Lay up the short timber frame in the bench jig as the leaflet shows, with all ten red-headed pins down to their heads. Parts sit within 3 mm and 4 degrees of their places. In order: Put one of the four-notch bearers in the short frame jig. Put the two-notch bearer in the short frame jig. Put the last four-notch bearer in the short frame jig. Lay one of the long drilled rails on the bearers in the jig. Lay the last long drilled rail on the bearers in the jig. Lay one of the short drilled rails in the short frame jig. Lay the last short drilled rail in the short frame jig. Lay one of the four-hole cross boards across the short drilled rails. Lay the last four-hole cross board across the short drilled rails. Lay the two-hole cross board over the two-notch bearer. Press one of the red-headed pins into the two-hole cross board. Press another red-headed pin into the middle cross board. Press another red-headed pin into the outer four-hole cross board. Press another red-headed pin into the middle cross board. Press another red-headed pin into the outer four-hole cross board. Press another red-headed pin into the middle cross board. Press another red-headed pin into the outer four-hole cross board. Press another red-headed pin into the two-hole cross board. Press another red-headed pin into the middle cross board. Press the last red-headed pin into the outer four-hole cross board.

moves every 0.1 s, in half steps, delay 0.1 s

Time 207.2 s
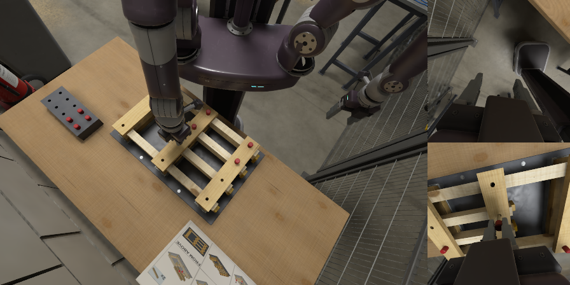C569 R481660312500600501423499563017e481535334 L629658337500600500403501526069e611534349

R498532502
R500532502
R498526502
R498520500
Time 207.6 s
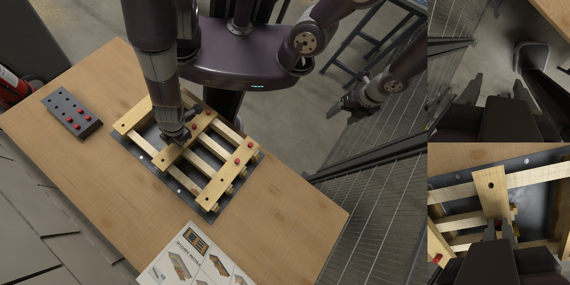C569 R481667313500600501423499563017e481540328 L629658337500600500403501526069e611534349

R498510502
hold
hold
hold
R498502502500500500515
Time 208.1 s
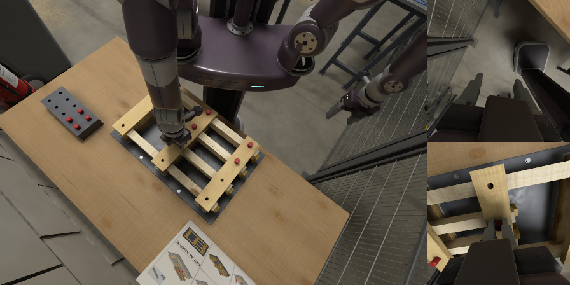C569 R481668312500600501423500563017e481542326 L629658337500600500403500526069e611534349

hold
R498500502
hold
R500490502
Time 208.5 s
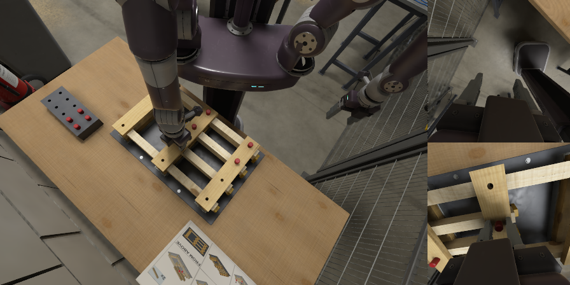C569 R481668312500600501423500563032e481543326 L629658337500600500403501526069e611534349

R500478502
R492470504
R478466506
R454470511
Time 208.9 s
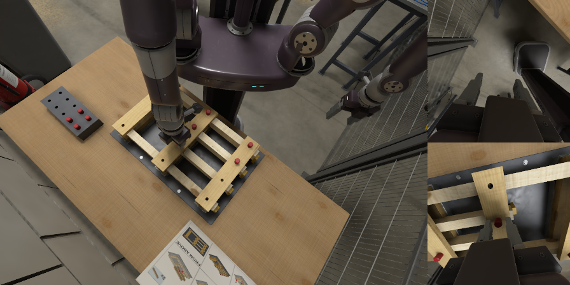C569 R480664313500600501423500563032e481539329 L629658337500600500403500526069e611534349

R424480518
R402492524
R395498526
R393500528
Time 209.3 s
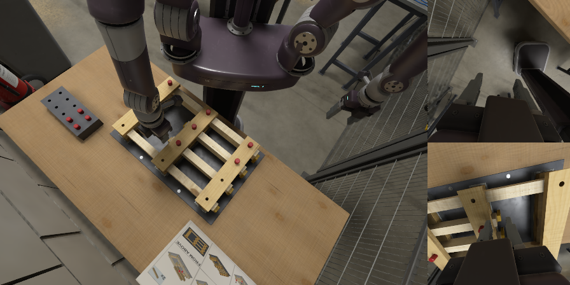C569 R464660316501600500423501563032e471536335 L629658337500600500403500526069e611534349

R393502528
R393502528
R393502526
R393500526
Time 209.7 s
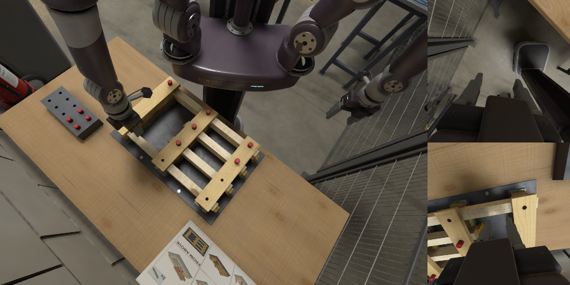C569 R440661322502600500423501563032e453538341 L629657337500600500403500526069e611534349

R393500526
R393502528
R393502526
R393502526
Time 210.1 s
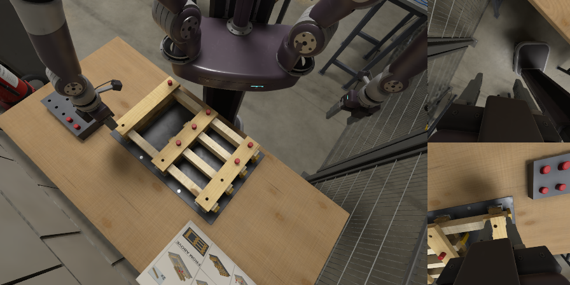C569 R420661327502600500423502563032e444540345 L629657337500600500403500526069e611534349

R395500526
R395500526
R393502526
R395510526
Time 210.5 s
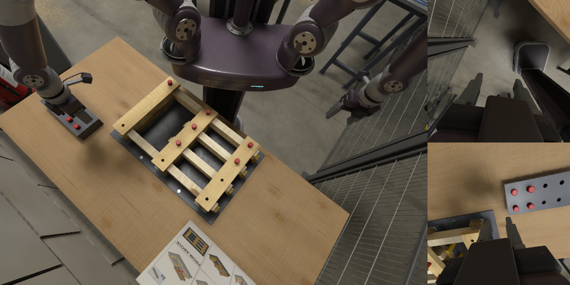C569 R395662332502600500423501563032e430547351 L629657337500600500403500526069e611534349

R397520526
R410540522
R432562517
R458572511
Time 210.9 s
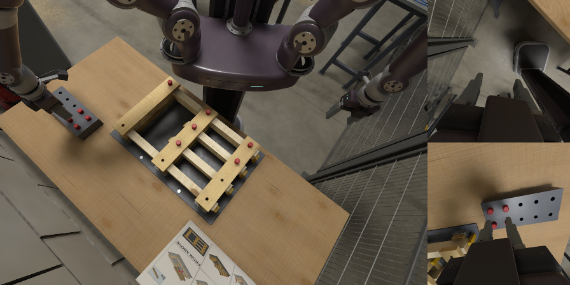C569 R377670337502600500423501563032e418559353 L629657337500600500403501526069e611534349

R480568504
R494554502
R500534500
R502518500
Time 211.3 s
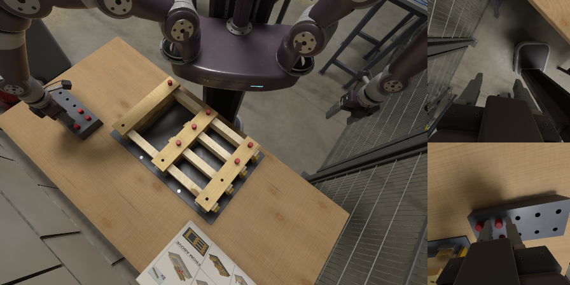C569 R374681338502600500423501563032e414568353 L629657337501600500403501526069e611534349

hold
hold
hold
R500500502500500500469
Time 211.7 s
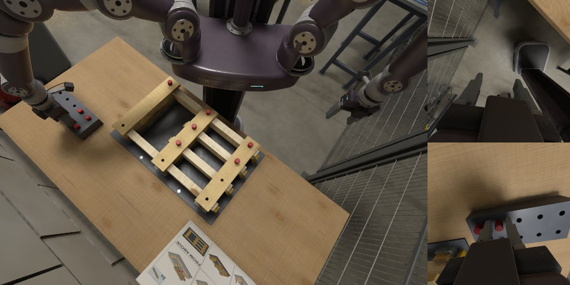C569 R375682337501600500423501563032e414569352 L629657337501600500403501526069e611534349

hold
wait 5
R502500500
R504498500
hold
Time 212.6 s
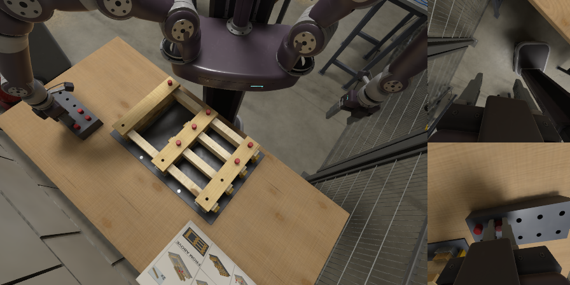C569 R374682337501600500423501563017e414570352 L629657337501600500403501526069e611534349

hold
hold
R502482502
R502460502
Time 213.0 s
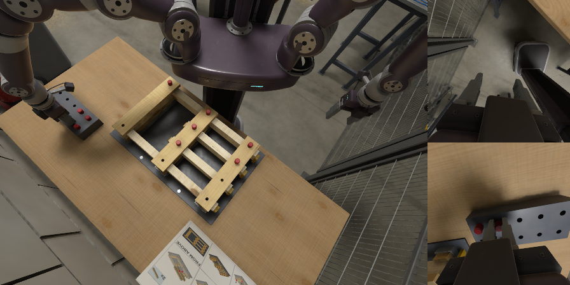C569 R375682337501600500423501563017e414569352 L629657337501600500403501526069e611534349

R504430500
R508408498
R528400491
R552408483
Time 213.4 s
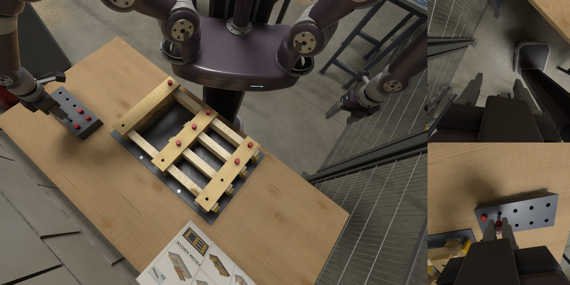C569 R376667337500600500423500563017e418560354 L629657337501600500403501526069e611534349

R577434470
R595460464e556444483
R605482460e553452475 Le498500502
R607492460
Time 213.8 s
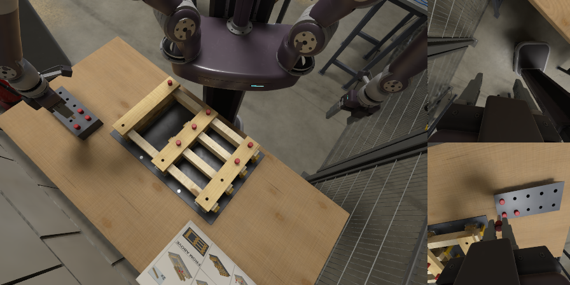C569 R395655330500600501423500563017e433542351 L629657337501600500403501526069e611534349

R607496460
R607494460
R609494460
R609494460
